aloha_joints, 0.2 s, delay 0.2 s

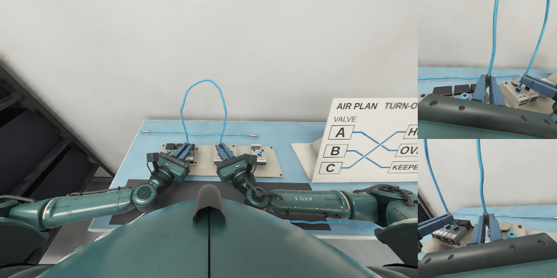R joints 38 42 -90 124 -51 -61 -84, 428 -45 92, 91 41 -6, 41 -91 0, 10. L joints 32 50 -82 126 125 51 98, 431 80 94, 90 -44 -6, -44 -90 -1, 10. Torso joints 421. Base. Head 0 48. Camera 108 0 497, 67 0 -74, 0 -100 0
[0.560, 0.881, -1.435, 2.194, 2.190, 0.882, 1.716, 0.09, 0.671, 0.738, -1.579, 2.163, -0.898, -1.064, -1.465, 0.09, 0.421, 0.000, 0.000, 0.000, 0.001, 0.838]

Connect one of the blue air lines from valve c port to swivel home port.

[0.553, 0.875, -1.436, 2.181, 2.177, 0.879, 1.725, 0.00, 0.671, 0.738, -1.579, 2.163, -0.899, -1.064, -1.465, 0.00, 0.421, 0.000, 0.000, 0.001, 0.002, 0.838]
